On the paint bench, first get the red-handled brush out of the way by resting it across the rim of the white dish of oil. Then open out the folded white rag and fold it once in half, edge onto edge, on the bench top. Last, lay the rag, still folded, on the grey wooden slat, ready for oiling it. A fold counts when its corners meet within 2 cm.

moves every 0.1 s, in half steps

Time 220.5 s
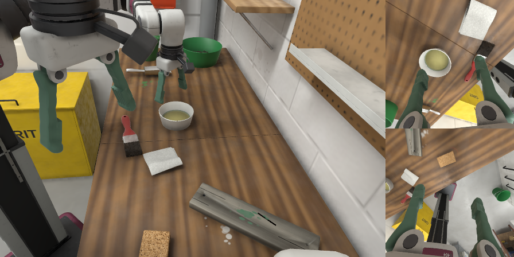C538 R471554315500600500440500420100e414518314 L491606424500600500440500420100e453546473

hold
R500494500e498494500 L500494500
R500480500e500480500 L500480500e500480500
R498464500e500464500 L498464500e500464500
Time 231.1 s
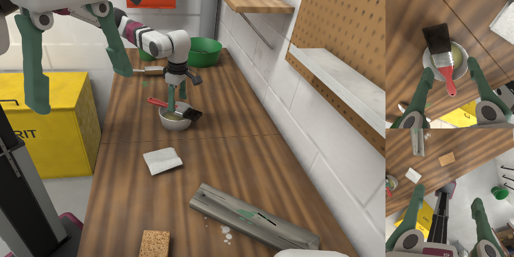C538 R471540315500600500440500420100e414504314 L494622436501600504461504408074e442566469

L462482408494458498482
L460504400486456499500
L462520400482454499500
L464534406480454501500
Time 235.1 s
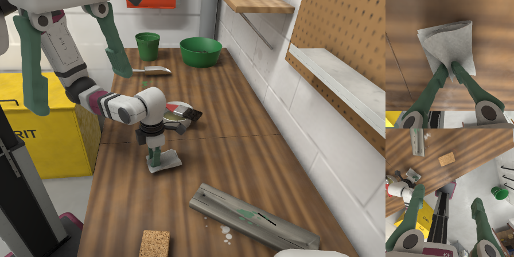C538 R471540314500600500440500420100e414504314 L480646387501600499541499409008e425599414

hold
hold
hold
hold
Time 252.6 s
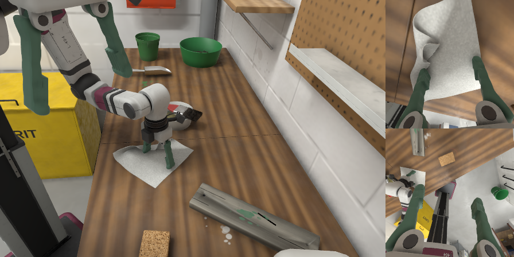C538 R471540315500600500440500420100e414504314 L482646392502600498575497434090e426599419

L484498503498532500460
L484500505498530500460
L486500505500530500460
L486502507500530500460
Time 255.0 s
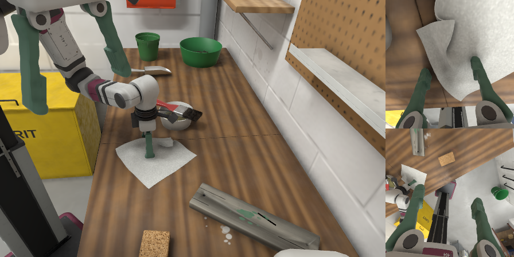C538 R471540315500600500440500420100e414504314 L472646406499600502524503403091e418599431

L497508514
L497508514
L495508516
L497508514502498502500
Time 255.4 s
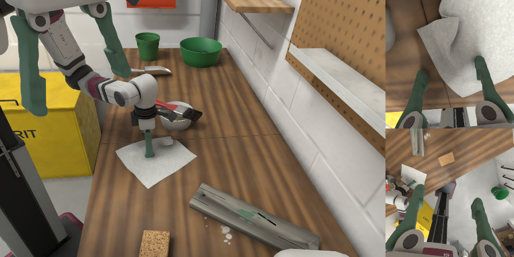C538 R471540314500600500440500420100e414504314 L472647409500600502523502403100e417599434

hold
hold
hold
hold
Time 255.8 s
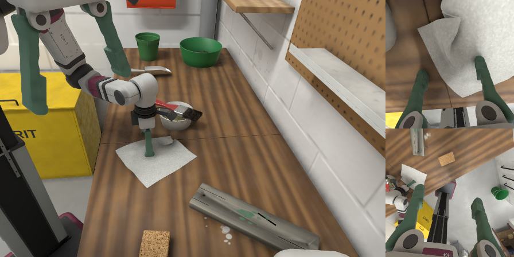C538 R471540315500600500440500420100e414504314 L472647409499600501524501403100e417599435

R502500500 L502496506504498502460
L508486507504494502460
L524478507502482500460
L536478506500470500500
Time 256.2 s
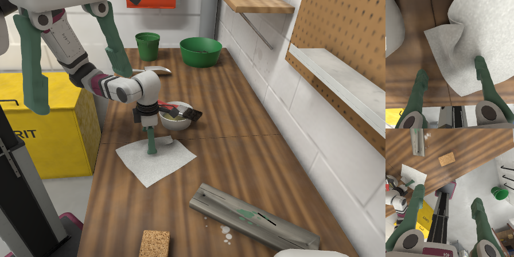C538 R471540315500600500440500420100e414504314 L474644410499600502530503405100e421598437

L545484507500464500500
L547492509500464498460
L547504509500466498460
L545514507500468498500
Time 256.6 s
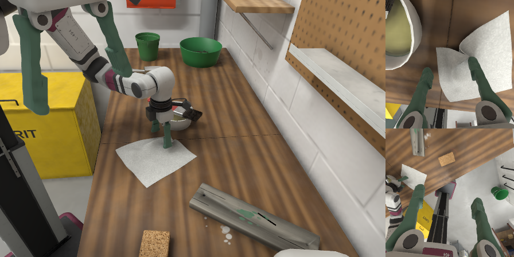C538 R471540314500600500440500420100e414504314 L484642412498600502555503416072e431594439

L530518506500478498500
L514520503
L504516502500498498500
L498512500500500498513
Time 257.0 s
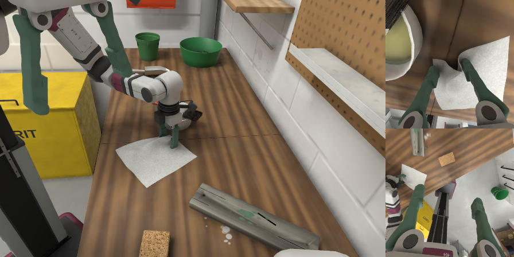C538 R471540314500600500440500420100e414504314 L489646413499600502563502422050e434593438

L498514500500500500500
hold
hold
hold
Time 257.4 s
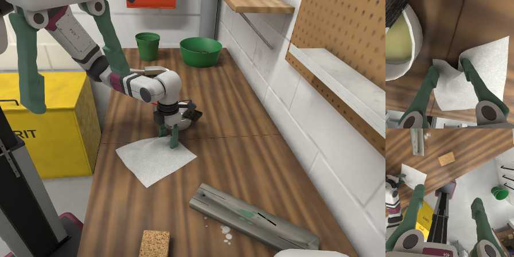C538 R470540315500600500440500420100e414504314 L489646413500600501563501422052e433593438

R506502500
L500512500
hold
L500512500502500504512
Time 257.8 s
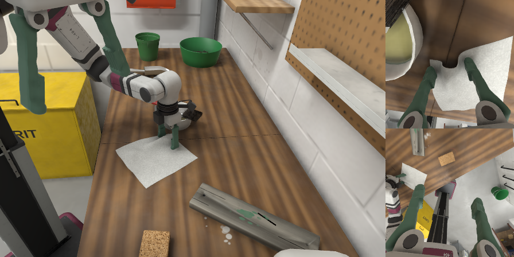C538 R470540315500600500440500420100e414504314 L489646413500600501563500422062e433593438

L504512496
L507512492502500502520
L509512487
L509512487502502504519
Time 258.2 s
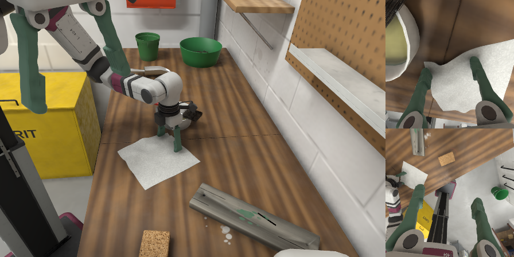C538 R470540315500600500440500420100e414504314 L490646412501600501563500423086e434594436

L509512489
L507514490
L507512490502500502500
L507510486502500502460
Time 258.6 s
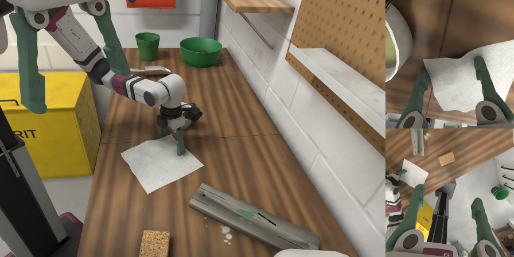C538 R470540315500600500440500420100e414504314 L492647409501600501563500422098e436594434

L510488463502498504460
L512464439502496504460
L515456421502496502500
L511466411502494500460
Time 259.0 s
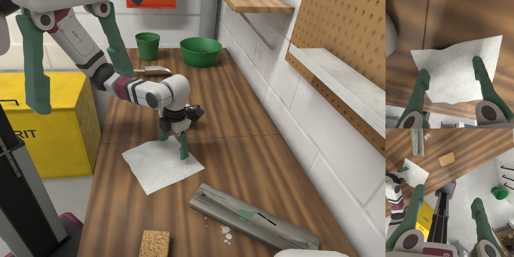C538 R472540315500600500440500420100e414504314 L495641397499600501565501424089e440594423

L510480407502492500500
L511492411500494500500
L510508435500494500500
L508522461
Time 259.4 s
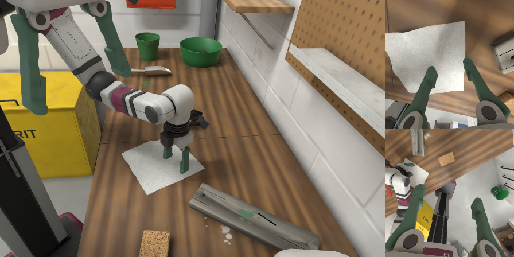C538 R471540314500600500440500420100e414504314 L497639379499600502569503427056e444591406

L503518484
R500500502
hold
hold
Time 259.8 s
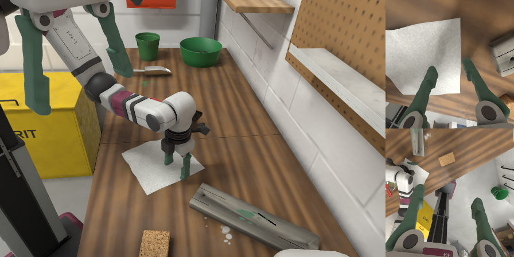C538 R471540315500600500440500420100e414503314 L497641377499600502569502428056e443591404

L494502496498506498500
L492506493498516498500
L487512491498524498500
L483516491496526498500
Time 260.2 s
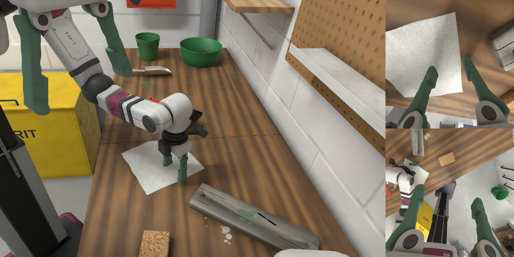C538 R471540314500600500440500420100e414504314 L495643376500600501561500421056e441592403

L488516493498518500500
L494514496500506500489
L498510498
L500508500500500500478
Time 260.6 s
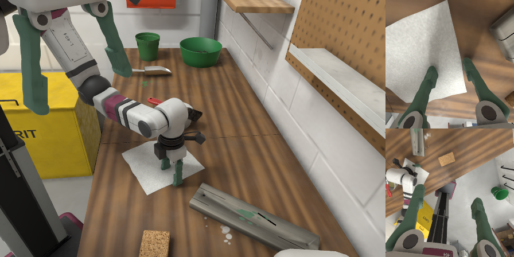C538 R471540315500600500440500420100e414504314 L494646375501600500554500416056e439593403

L496504504
L495504508498500500469
L493504510
L495504510500500500490
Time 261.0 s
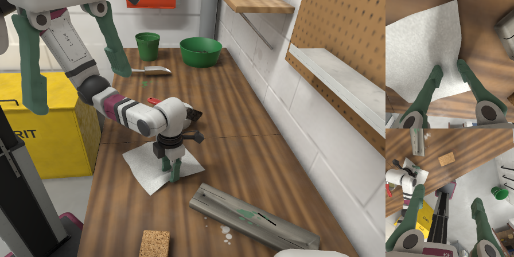C538 R471540315500600500440500420100e414504314 L493646376500600499554499416028e438594405

L495504510500500500490
L493502512500500500490
L491504513500500500490
L491506513500498500490
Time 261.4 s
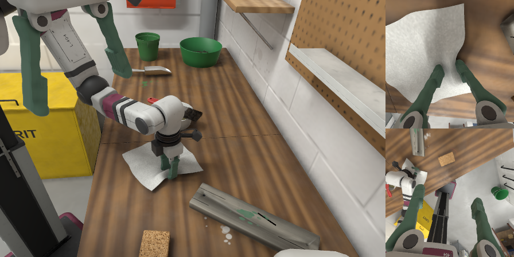C538 R471540314500600500440500420100e414504314 L491646378501600499554499416026e437595406

L493506512500498502490
L495506510500500502490
L496504504500500500494
L498504502500500500493
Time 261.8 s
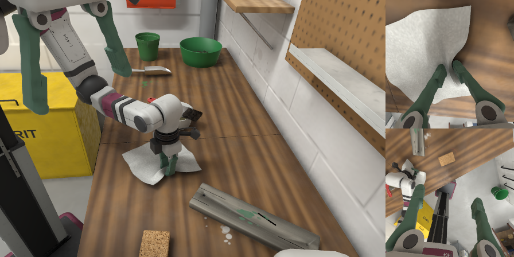C538 R471540315500600500440500420100e414504314 L490646380501600499555499416015e436595408

L498506502500500500492
L498506502500500500492
L500504500500500500494
hold
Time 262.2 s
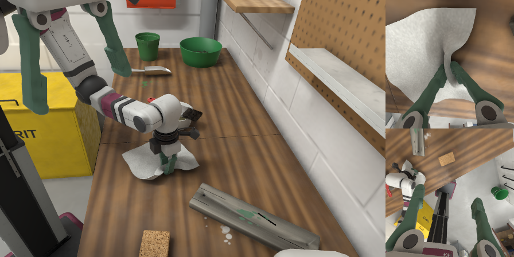C538 R471540315500600500440500420100e414504314 L490647380501600500555499416005e435595408

hold
hold
L500502500500500500495
hold
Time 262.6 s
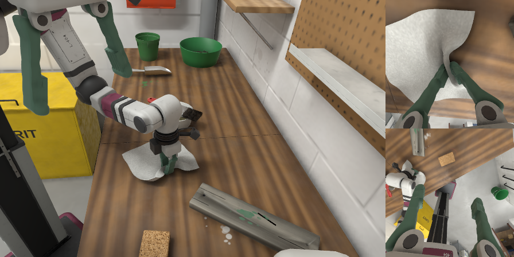C538 R471540314500600500440500420100e414504314 L490647380501600500555499416003e435595408

hold
hold
hold
hold
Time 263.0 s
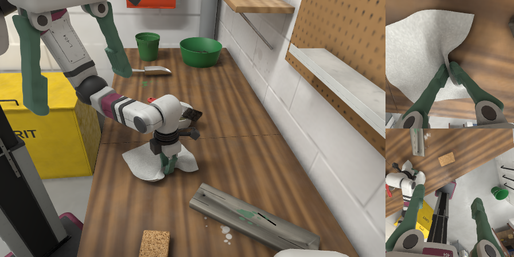C538 R471540314500600500440500420100e414504314 L490647380501600500555499416002e435595408

hold
L500500500498500500500
L498490502486498493500
L496478506471498482500
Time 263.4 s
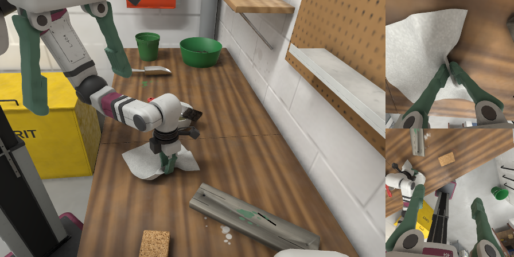C538 R471540314500600500440500420100e414504314 L490646380503600496555495417002e434596410

L495468512460500474500
L489466519454500471500
L484468525448500467500
L480472529444500465500
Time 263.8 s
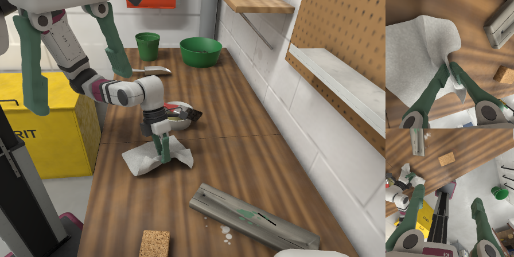C538 R471540314500600500440500420100e414504314 L488639384524590463550456425002e420599432

L476482536444500463500
L474492536446500463500
L474502538460500472500
L476512538479500485500
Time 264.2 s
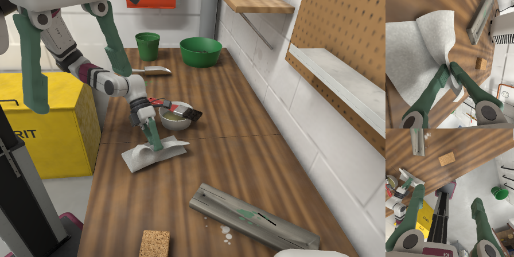C538 R471540315500600500440500420100e414504314 L482637392543563435535422448002e403592453

L482522531490500495500
L487526523
L491526517498500498500
L493524510498500498520
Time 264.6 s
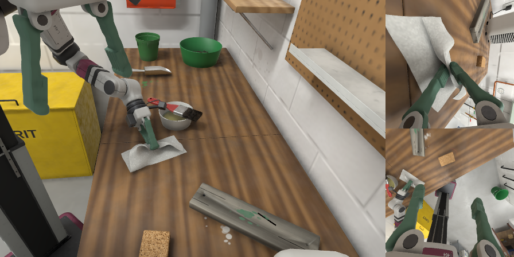C538 R471540314500600500440500420100e414504314 L479642398545558432532418452002e400589458

L500506500
L504488494
L500486498
L493492510
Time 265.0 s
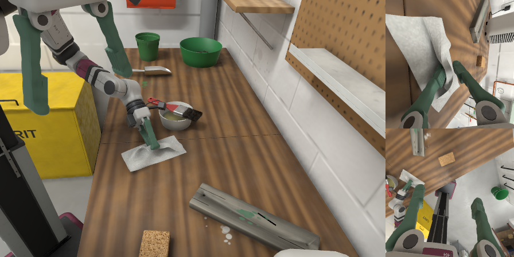C538 R471540315500600500440500420100e414504314 L479641398545557432532418452019e400589458

L482492527
L472486538
L471476542
L476468534502502502484
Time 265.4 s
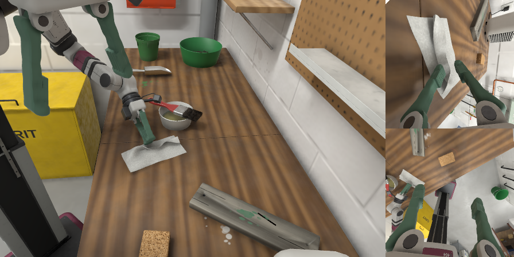C538 R471540315500600500440500420100e414504314 L474638405545558432532418452022e396583466

L494464504519502515500
L513464477538502526500
L526478466548498531500
L534506460554498533500
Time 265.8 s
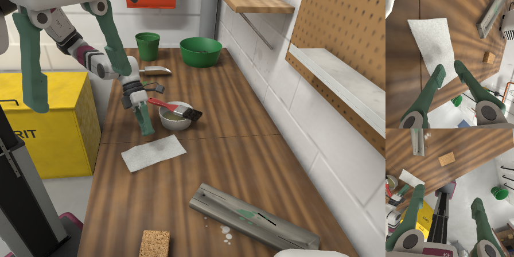C538 R471540315500600500440500420100e414504314 L475631403533578448543438435017e404585464

L535524458558498536500
L530542460563498540500
L522556463565500544500
L510552471552502537500
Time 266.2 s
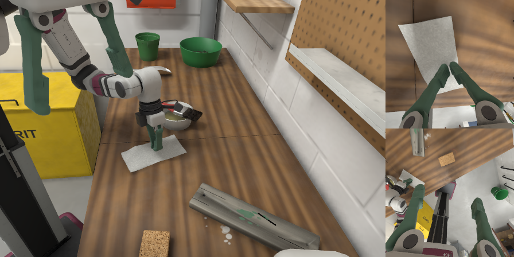C538 R471540315500600500440500420100e414504314 L482640395507599489555487418003e424599429

L503540484531502522514
L498528494515500509500
L498516500506500502528
L496504506
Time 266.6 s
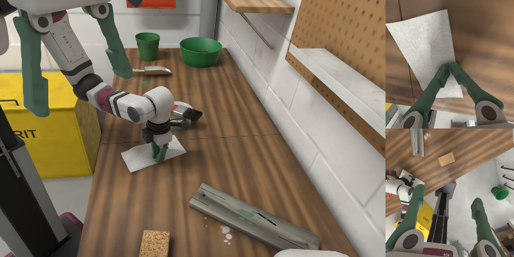C538 R471540314500600500440500420100e414504314 L482646393497600504555505417003e429598417

L491504511500500500540
L491504513500500500537
L491504513500500502540
L491506513500500502537
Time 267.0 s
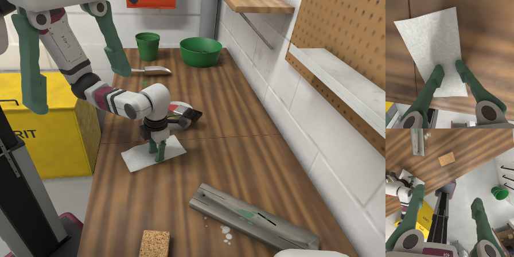C538 R471540315500600500440500420100e414504314 L480646395497600504555505417031e427599420

L493506510500500502540
L493506510500500502533
L493508510500500502535
L493508512
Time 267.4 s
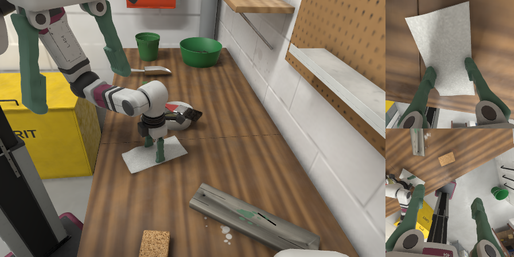C538 R471540315500600500440500420100e414504314 L478645398498600504556504417068e425599422

L491508513
L491508511
L493506510500502502472
L497492510502506502500
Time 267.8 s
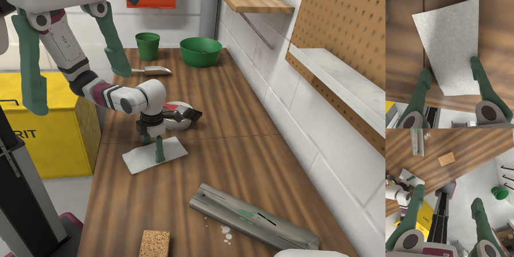C538 R471540314500600500440500420100e414504314 L477646400498600503555504417084e424599425

L503474510502514502500
L515462509500540500500
L521462511496568500500
L525466513496582500500
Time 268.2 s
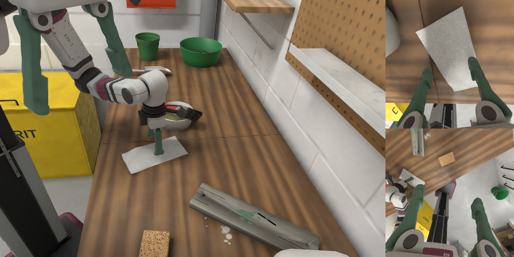C538 R471540315500600500440500420100e414504314 L480639403499600503527503404072e427598429

L529470514496586500500
L529472516496588500500
L531472516494588500500
L533474516494586502500
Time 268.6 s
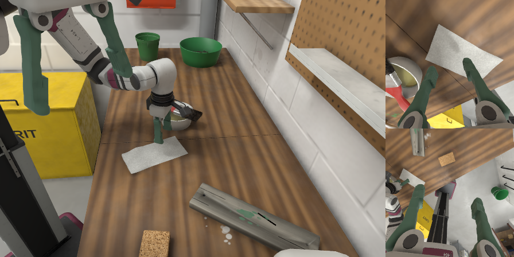C538 R471540315500600500440500420100e414504314 L486632406500600500461500408056e435593437

L533476516496584502500
L527482514498572502500
L519486511498554502500
L510492505498530500500
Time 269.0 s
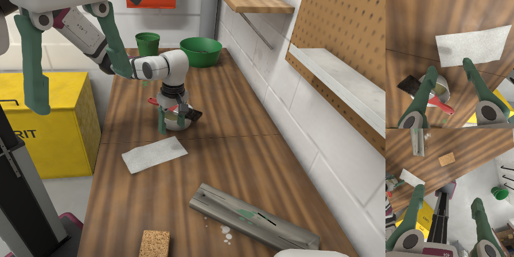C538 R471540315500600500440500420100e414504314 L492628409497600498419497441056e442587442

hold
hold
hold
L500500500500500500500
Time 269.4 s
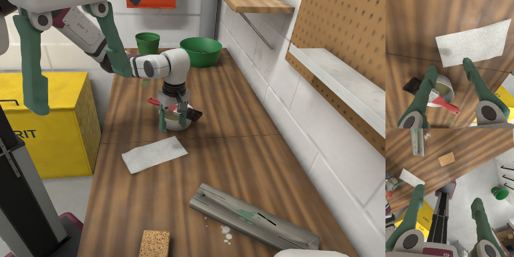C538 R471540315500600500440500420100e414504314 L493628410498600498417497445056e443587443

R500504500 L500502500
R500514500e500516500 L500514500e500514500
R500532500e500530502 L500532500e500532500
R500542500e500546498 L500542500e500542498
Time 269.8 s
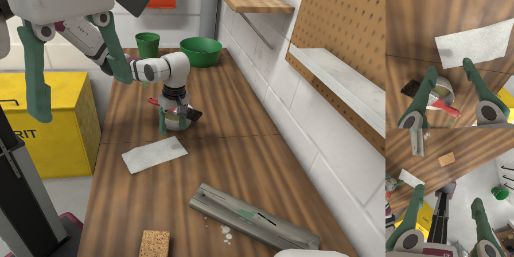C538 R471544315500600500440500420100e414508314 L493632410498600498417497445056e443590442

R500546500e502554496 L500544500e498542496
R500540500e502546498 L500540498e500540498
R498528500e496520506 L500528500e502534502
R498510500 L498510500
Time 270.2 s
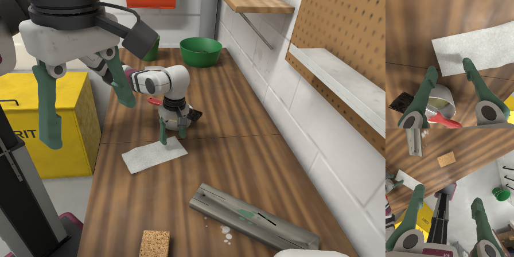C538 R471553314500600500440500420100e414517314 L493640409497600498417497445056e443599442

hold
hold
hold
hold
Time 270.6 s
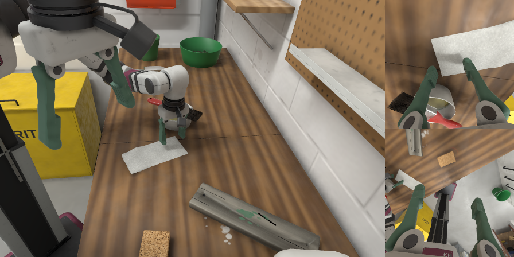C538 R471552315500600500440500420100e414516314 L492640410498600498417497445056e443599443

L504506498500502500500
L508512498500504500500
L510518497500506500500
L510520497502506500500
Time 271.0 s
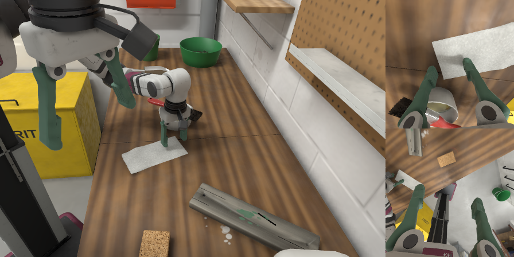C538 R471553315500600500440500420100e414516314 L494643409497600498415497447056e443600441

L508518498502504498500
L502516498500502498489
L500512500
L498506500500500500478
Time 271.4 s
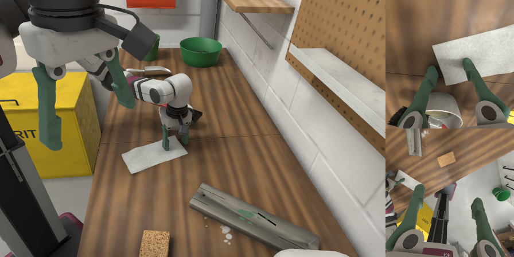C538 R471553315500600500440500420100e414516314 L495646409498600499414497449055e443601438

L496506498
L494506496500500500473
L492506496
L490506497500500498490
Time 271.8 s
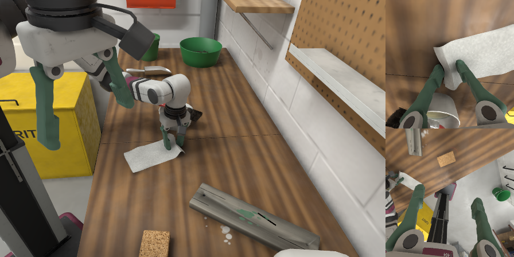C538 R471553314500600500440500420100e414516314 L493646408497600498414497449023e442602438

L490506495500500498490
L488506495500500500490
L486506493500500502490
L486508493500498502490
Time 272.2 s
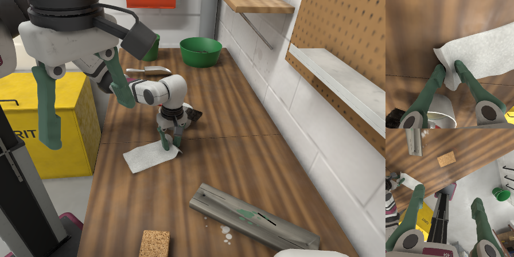C538 R471552315500600500440500420100e414516314 L491646407498600498414497449021e440603437

L488508493500498500490
L492508495500500500493
L496508498500500500494
L496506500500500500494
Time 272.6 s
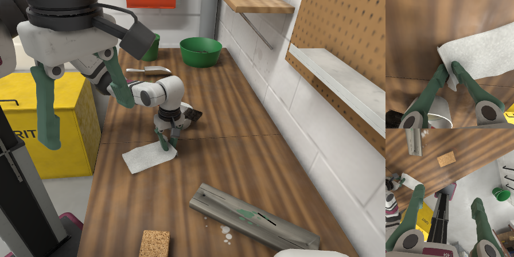C538 R471552315500600500440500420100e414517314 L489646405498600498414497449008e438604436

L498506500
hold
hold
hold
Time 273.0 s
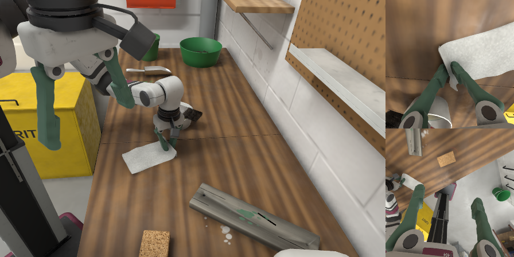C538 R471553315500600500440500420100e414517314 L489646405498600499414498449006e438604436

L502504496500516500500
L501504490500534500500
L501502484500552500500
L503502478498566500500
